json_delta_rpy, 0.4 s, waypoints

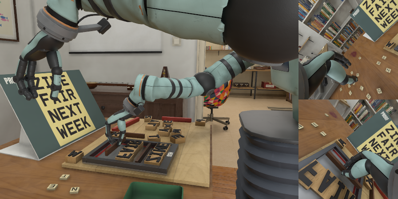R 560 87 54, 0 0 -100, 100 4 0, 3, tips 13 32 105, 18 48 105, 3 48 106. L 569 376 252, 0 0 -100, -100 0 0, 34, tips 12 -16 105, 18 -63 105, 3 -63 105. Base. Camera 261 720 313, 28 -94 -17, -96 -29 0

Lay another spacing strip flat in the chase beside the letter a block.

{"right": {"position": {"x": 0.1, "y": 2.3, "z": -16.0}, "rotation": {"roll": 0.1, "pitch": -0.1, "yaw": 0.1}, "grip": 0.00, "thumb": {"thumb_x": 0.9, "thumb_y": 11.7, "thumb_z": -3.9}, "index": {"index_x": -0.8, "index_y": -7.6, "index_z": -2.8}, "middle": {"middle_x": 0.2, "middle_y": -4.7, "middle_z": -1.9}}, "left": {"position": {"x": 0.1, "y": -0.4, "z": 0.1}, "thumb": {"thumb_x": 0.1, "thumb_y": 0.2, "thumb_z": 0.0}, "middle": {"middle_x": 0.0, "middle_y": -0.4, "middle_z": -0.1}}, "base": {"forward": 0.1, "left": 0.0, "turn_left": 0.0}}
